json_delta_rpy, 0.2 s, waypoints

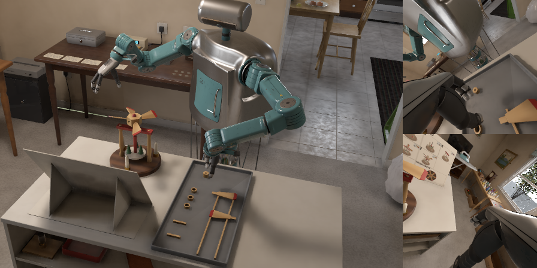R 484 -295 231, 0 0 -100, 100 0 0, 96, tips 15 -12 123, 21 106 124, 4 106 125. L 329 329 106, 6 2 -100, 48 87 5, 43, tips 15 -18 124, 21 -76 126, 4 -76 126. Base. Camera 1205 1465 1157, -50 -69 -53, -83 56 6

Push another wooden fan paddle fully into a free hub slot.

{"right": {"position": {"x": 0.0, "y": -0.1, "z": -0.2}}, "left": {"position": {"x": -21.5, "y": 45.4, "z": -23.0}, "rotation": {"roll": -0.3, "pitch": 2.2, "yaw": -12.0}, "thumb": {"thumb_x": 0.1, "thumb_y": 0.2, "thumb_z": 0.0}, "index": {"index_x": 0.0, "index_y": -0.5, "index_z": 0.0}}, "base": {"forward": 0.1, "left": 0.0, "turn_left": 0.0}}
